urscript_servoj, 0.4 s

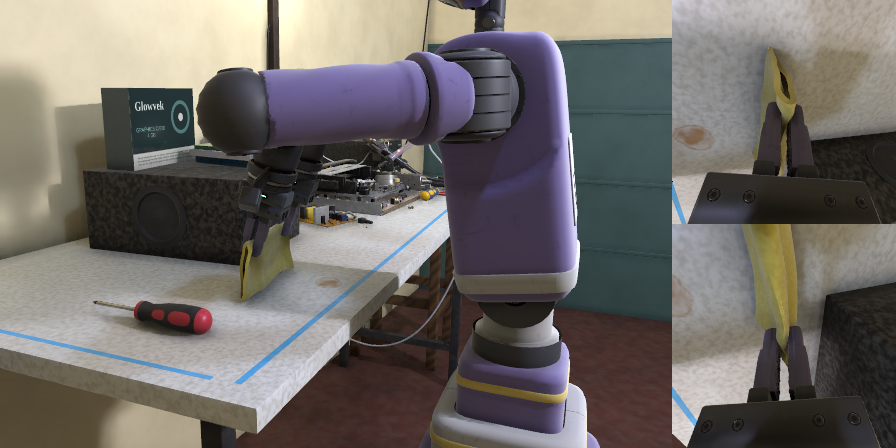R joints 91 27 -91 111 65 -84 -13, 386 -24 79, 29 5 -96, 95 14 30, 6. L joints 95 44 -96 123 66 -84 0, 366 104 79, 29 4 -96, 95 14 29, 5. Torso joints 253. Camera -61 814 298, 38 -90 -22, -92 -39 0
servoj([1.5891, 0.4791, -1.5936, 1.9371, 1.1350, -1.4580, -0.2321]) # right
rq_move(231) # right
servoj([1.6584, 0.7628, -1.6824, 2.1552, 1.1473, -1.4580, 0.0046]) # left
rq_move(236) # left
set_torso([0.253])

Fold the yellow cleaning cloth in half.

servoj([1.5555, 0.5180, -1.6315, 2.0692, 1.0081, -1.4590, -0.1237]) # right
rq_move(236) # right
servoj([1.6224, 0.7654, -1.7256, 2.2738, 1.0026, -1.4941, 0.1336]) # left
rq_move(239) # left
